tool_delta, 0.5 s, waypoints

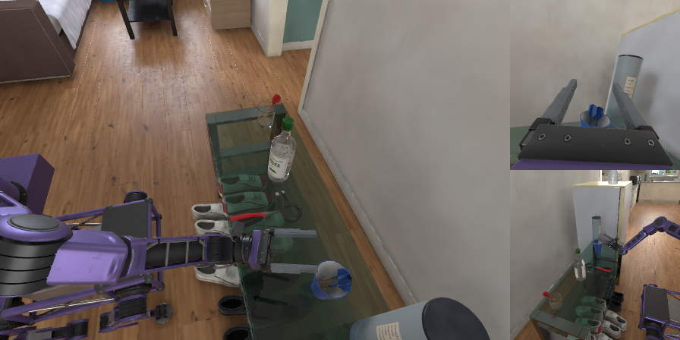R 148 534 183, 95 -30 -12, -15 -10 -98, 70. Camera 753, 3 80 60, 100 -4 0

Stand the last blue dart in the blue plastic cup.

R521502486500500500500
